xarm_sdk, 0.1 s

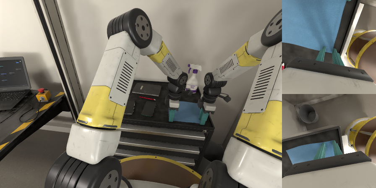R 572 -250 13, 0 0 -100, -100 0 0, 28. L 571 -76 13, 0 0 -100, -100 0 0, 28. Camera -47 12 572, 83 12 -55, 15 -99 0
right.set_servo_cartesian([571.7, -250.3, 13.5, -179.9, 0.0, -90.1])
right.set_gripper_position(216)
left.set_servo_cartesian([571.1, -76.0, 13.5, 180.0, -0.1, -89.9])
left.set_gripper_position(218)

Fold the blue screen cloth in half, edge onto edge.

right.set_servo_cartesian([571.3, -250.0, 9.9, -180.0, 0.0, -90.1])
left.set_servo_cartesian([570.8, -75.7, 10.0, 179.9, -0.1, -89.9])
